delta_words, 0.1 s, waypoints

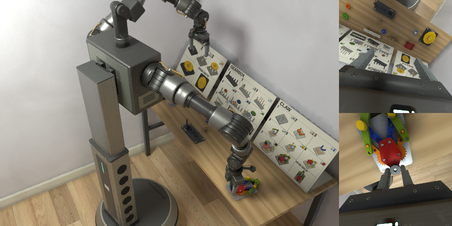R 287 1405 1098, 0 100 0, 29 0 -96, 29. L 145 988 1735, 0 100 0, -66 0 75, 110. Base. Camera 1449, -1 64 77, 100 2 0

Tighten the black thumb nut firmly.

R right 3 down 6 near 1 cw 43 close 28 L right 2 down 2 tipaway 0 B500500500
